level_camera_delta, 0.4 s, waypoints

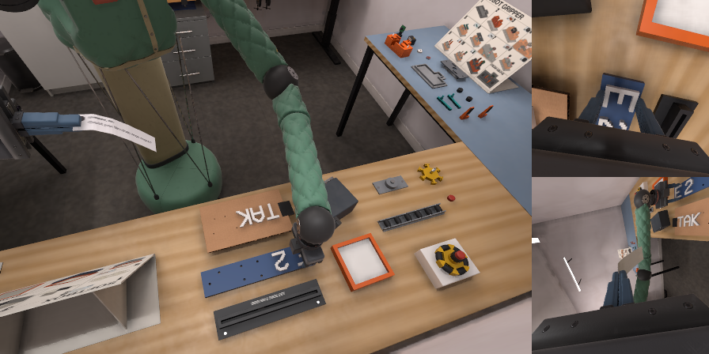R -305 337 329, 94 20 28, -20 98 -6, 0. L 139 796 269, 0 100 0, 29 0 -96, 53. Camera 823, 3 83 56, 100 -4 0

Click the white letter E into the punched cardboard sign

R501500500500500500501 L497481500501500499490
